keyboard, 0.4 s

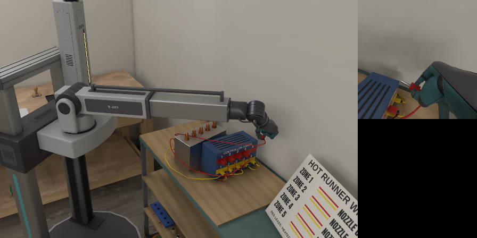R 373 814 1330, -13 94 31, 92 0 40, 0, tips 15 39 121, 16 63 122, 7 32 70, -8 29 64, -17 31 57. Base. Camera 1884, 1 48 88, 100 -1 0

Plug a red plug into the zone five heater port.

-
